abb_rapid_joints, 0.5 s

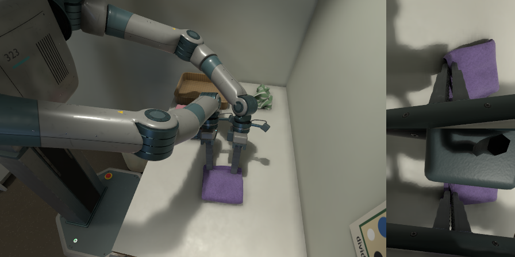R joints 74 -13 -112 62 -108 92 -99, 588 60 20, 12 -46 -88, -3 -89 46, 4. L joints 65 25 -86 70 93 -57 -143, 684 61 20, 0 -47 -89, 0 -89 47, 7. Torso joints 779. Base. Camera 623 -424 772, -14 66 -74, 98 19 -1
T_ROB_R: MoveAbsJ [74.0,-12.5,-112.5,61.8,-107.7,92.3,-98.7], vmax, fine, tool0;
T_ROB_R: g_MoveTo 4.3;
T_ROB_L: MoveAbsJ [64.6,25.1,-85.9,69.9,92.7,-57.1,-143.0], vmax, fine, tool0;
T_ROB_L: g_MoveTo 6.7;
Set_torso [778.8];
Set_base [0.0,0.0,0.0];

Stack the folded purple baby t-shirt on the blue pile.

T_ROB_R: MoveAbsJ [73.7,-12.9,-112.9,61.0,-107.7,92.5,-98.9], vmax, fine, tool0;
T_ROB_R: g_MoveTo 0.0;
T_ROB_L: MoveAbsJ [64.2,25.1,-85.5,69.5,93.2,-56.9,-143.7], vmax, fine, tool0;
T_ROB_L: g_MoveTo 5.8;
